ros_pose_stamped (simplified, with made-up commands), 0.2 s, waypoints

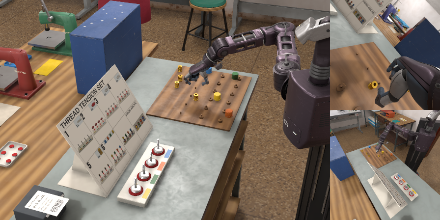R 299 -496 82, 0 0 -100, 94 -34 0, 29, tips 13 11 90, 13 68 91, 5 37 62, -8 34 56, -18 33 50. Base. Camera 834 1130 1127, -19 -80 -57, -97 25 -2
pose: {position: {x: 0.2988, y: -0.4960, z: 0.0821}, orientation: {x: -0.817, y: -0.576, z: -0.003, w: 0.000}}
gripper: {position: 0.0287}
thumb: {thumb_x: 0.0129, thumb_y: 0.0109, thumb_z: 0.0905}
index: {index_x: 0.0129, index_y: 0.0679, index_z: 0.0911}
middle: {middle_x: 0.0054, middle_y: 0.0366, middle_z: 0.0625}
ring: {ring_x: -0.0083, ring_y: 0.0337, ring_z: 0.0555}
little: {little_x: -0.0179, little_y: 0.0331, little_z: 0.0501}
base: {forward: 0.0000, left: 0.0000, turn_left: 0.000}

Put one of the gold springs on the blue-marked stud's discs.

pose: {position: {x: 0.2973, y: -0.4983, z: 0.0779}, orientation: {x: -0.818, y: -0.576, z: -0.001, w: 0.000}}
gripper: {position: 0.0294}
thumb: {thumb_x: 0.0129, thumb_y: 0.0107, thumb_z: 0.0901}
index: {index_x: 0.0128, index_y: 0.0679, index_z: 0.0911}
middle: {middle_x: 0.0047, middle_y: 0.0366, middle_z: 0.0627}
ring: {ring_x: -0.0084, ring_y: 0.0343, ring_z: 0.0553}
little: {little_x: -0.0178, little_y: 0.0331, little_z: 0.0502}
base: {forward: 0.0001, left: 0.0002, turn_left: -0.001}
